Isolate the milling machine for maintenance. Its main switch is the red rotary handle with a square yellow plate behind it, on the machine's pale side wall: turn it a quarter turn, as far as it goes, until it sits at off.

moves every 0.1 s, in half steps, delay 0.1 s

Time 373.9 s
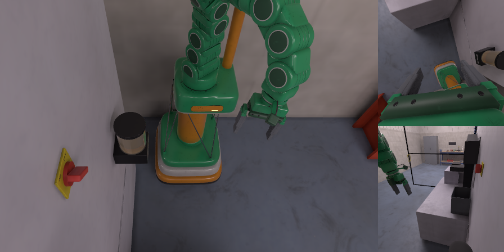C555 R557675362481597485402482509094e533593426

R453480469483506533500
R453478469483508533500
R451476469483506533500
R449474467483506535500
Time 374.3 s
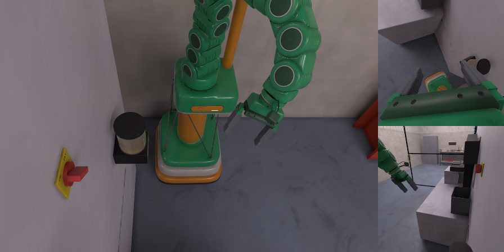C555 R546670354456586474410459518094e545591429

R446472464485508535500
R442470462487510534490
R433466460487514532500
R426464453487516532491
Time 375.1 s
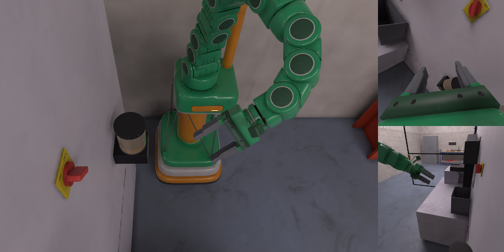C555 R515656335418552476443431545069e559598414

R411464449486518530500
R416460452487516534492
R420460451487516534500
R424458451487514534493
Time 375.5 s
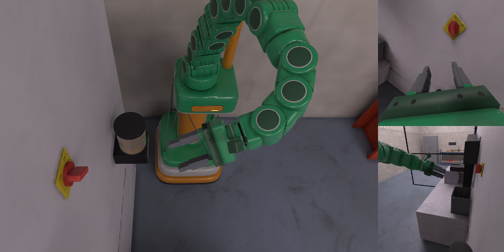C555 R499649325407533483463426556053e559605403

R422460451487514534500
R420462451487514534500
R425464459486514530500
R440476467489510524500
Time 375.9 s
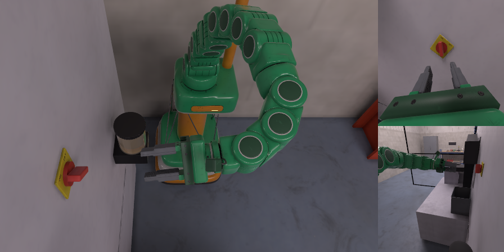C555 R482640315401509492488426566045e556616388

R461484482492506515500
R481494493
hold
hold
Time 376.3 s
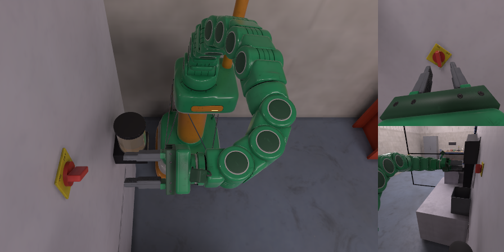C555 R475638311400500496497428569045e551622380

hold
R478506499
R441514499498500500500
R415518497496500501500
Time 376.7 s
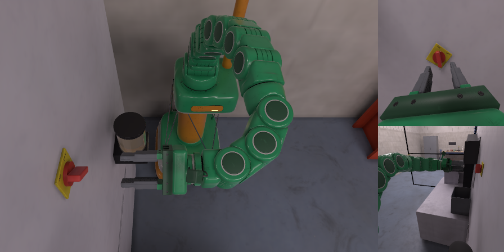C555 R469639311400500496497428570045e548623379

R404514496
R415508499
R433504498500500500460
R459502498500498500460
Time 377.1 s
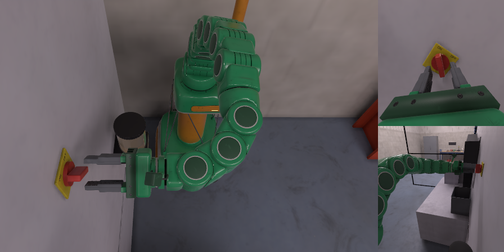C555 R453641310400500496498429571044e538624377

R482500501500498500463
hold
R500498500
R500498500480500499500
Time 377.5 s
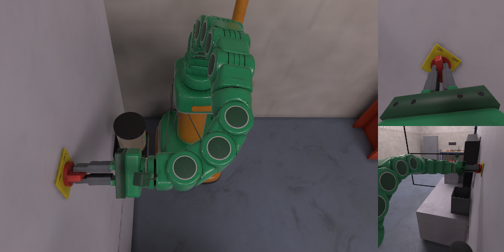C555 R449642310400500496497429570014e534624377

R500498500451500499500
R500498500435500498500
R500498500429500497500
R500498502429500497500
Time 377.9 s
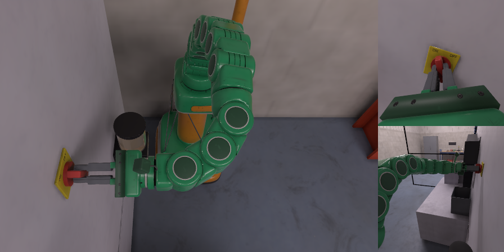C555 R449642310400500496496458591014e534624377

R500496502429500497500
R500496502429500497500
R500496502429500499500
R501496504429500499500
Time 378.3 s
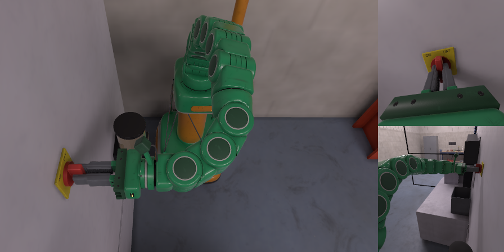C555 R449642310400500496496508600014e535625377

R501496504427500499500
R501496504427500499500
R501498504435500498500
R501498504445500498500
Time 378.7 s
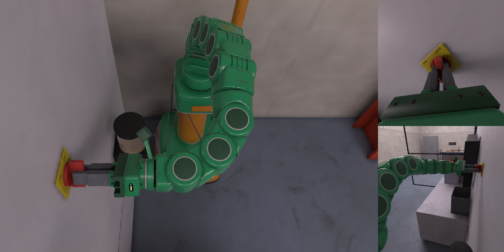C555 R449642309400500496497557582014e535626376

R501498504462500500500
hold
hold
hold
R503498506492500501536
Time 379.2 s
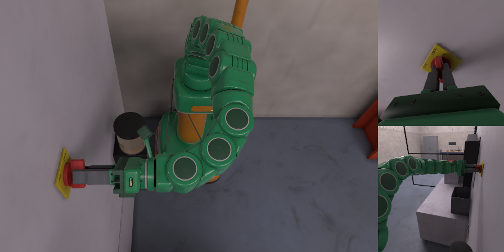C555 R449642309400500496497571570014e535626376

R509498505492500501540
R525500504492500501540
R543500504496500499540
R573500503498500498540
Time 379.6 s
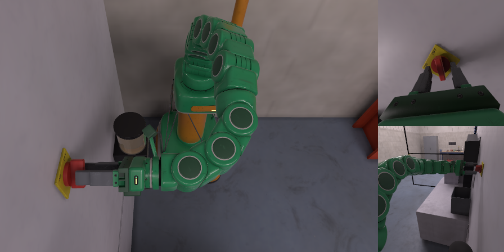C555 R453641310400500496497573568054e537626377

R595500502498500500533
R606502502
R604502504
R585502503
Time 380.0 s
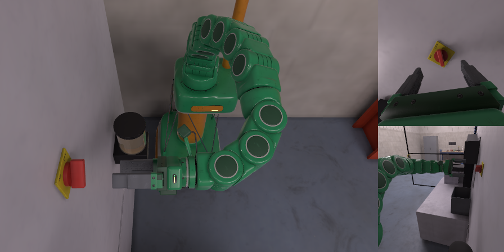C555 R473641311400500495496574567094e550626379

R563500501
R533502501
R510500500
hold
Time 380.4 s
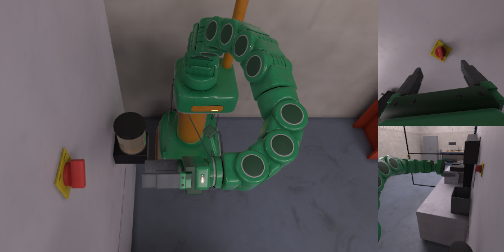C555 R484642311400500495497574567094e559628381

hold
hold
hold
hold
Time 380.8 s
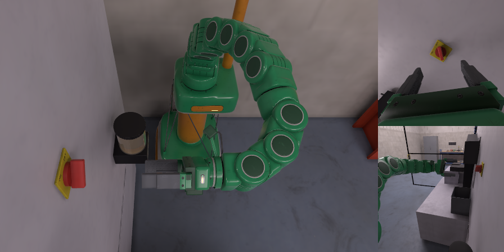C555 R484642311400500496497574567094e559628381

hold
hold
hold
hold
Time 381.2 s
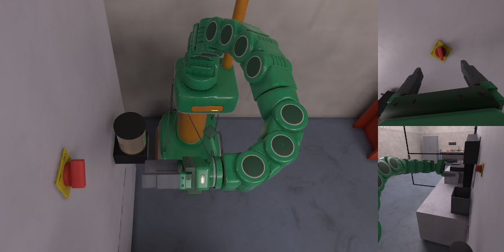C555 R484642311400500496497574567094e559628381

done
